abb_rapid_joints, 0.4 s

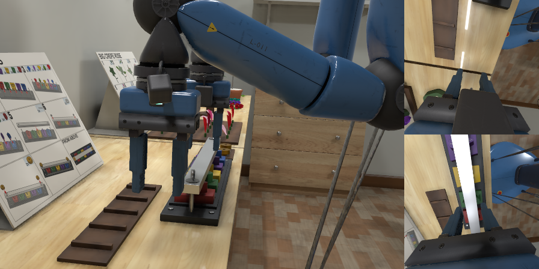R joints -35 -1 113 1 -112 -57, 358 -20 832, 0 1 -100, -100 -3 0, 42. L joints 14 -5 119 0 -114 -104, 380 288 840, 0 0 -100, -100 0 0, 42. Torso joints 669. Camera 264 846 1016, 11 -98 -19, -99 -12 5
T_ROB_R: MoveAbsJ [-34.8,-0.8,113.0,0.6,-112.0,-57.0], vmax, fine, tool0;
T_ROB_R: g_MoveTo 42.4;
T_ROB_L: MoveAbsJ [13.6,-5.3,119.1,0.0,-113.8,-103.8], vmax, fine, tool0;
T_ROB_L: g_MoveTo 41.8;
Set_torso [669.4];

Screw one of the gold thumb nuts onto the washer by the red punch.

T_ROB_R: MoveAbsJ [-21.1,-7.6,119.7,-0.1,-112.2,-76.3], vmax, fine, tool0;
